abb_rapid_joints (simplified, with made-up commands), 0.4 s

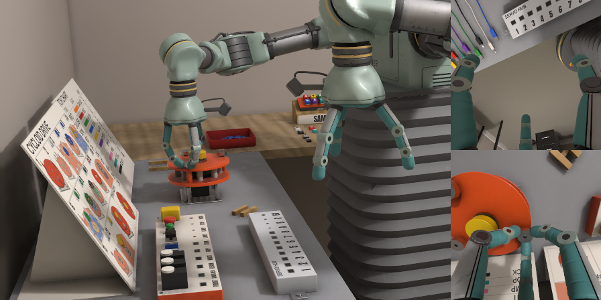R joints 79 8 -75 72 -147 122 154, 564 -9 101, 0 0 -100, 71 70 0, 18, tips 0 -18 145, 14 8 145, -14 9 145. L joints 113 83 -100 104 -129 126 -114, 378 509 208, 0 0 -100, 0 -100 0, 142, tips 0 82 147, 71 -41 147, -71 -41 147. Torso joints 324. Base. Camera 781 1525 494, -19 -95 -23, -98 21 -6
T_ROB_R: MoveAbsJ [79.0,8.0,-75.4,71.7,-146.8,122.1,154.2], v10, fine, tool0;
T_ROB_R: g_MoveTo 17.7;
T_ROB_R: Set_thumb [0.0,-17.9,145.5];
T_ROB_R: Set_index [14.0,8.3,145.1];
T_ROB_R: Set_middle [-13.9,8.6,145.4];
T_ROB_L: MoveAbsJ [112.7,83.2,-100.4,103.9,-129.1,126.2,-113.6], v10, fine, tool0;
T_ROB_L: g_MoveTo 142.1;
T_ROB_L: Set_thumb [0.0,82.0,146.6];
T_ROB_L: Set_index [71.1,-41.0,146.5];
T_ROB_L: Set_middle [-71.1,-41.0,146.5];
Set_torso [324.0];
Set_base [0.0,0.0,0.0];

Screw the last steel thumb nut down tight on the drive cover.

T_ROB_R: MoveAbsJ [79.6,8.1,-75.7,71.8,-146.3,122.3,153.0], v10, fine, tool0;
T_ROB_R: g_MoveTo 4.3;
T_ROB_R: Set_thumb [0.0,-18.9,145.5];
T_ROB_R: Set_index [13.0,8.3,145.1];
T_ROB_R: Set_middle [-12.9,8.6,145.4];
T_ROB_L: MoveAbsJ [112.8,83.3,-100.4,104.0,-129.1,126.2,-113.5], v10, fine, tool0;
Set_base [0.1,0.1,0.0];
